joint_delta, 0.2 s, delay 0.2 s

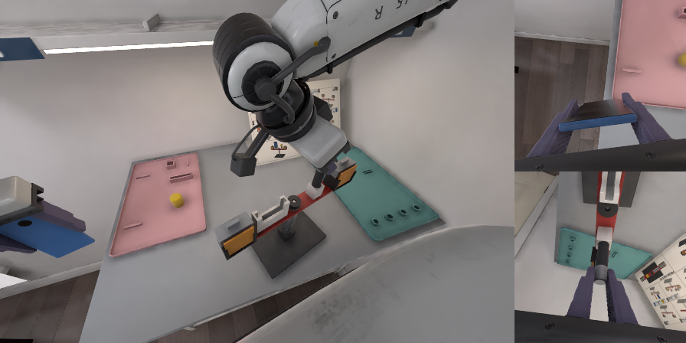R joints 141 29 -120 127 -64 105 -16, 322 -270 1123, 6 -64 -76, 100 8 1, 18. L joints 92 62 -83 115 -98 90 -120, 468 285 1012, 24 3 -97, 13 -99 0, 71. Torso joints 391. Base. Head -25 45. Camera 144 -34 1362, 64 -30 -71, -42 -91 0

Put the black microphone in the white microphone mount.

R497500498501496498501482 L500500500500500501500490 B500500500
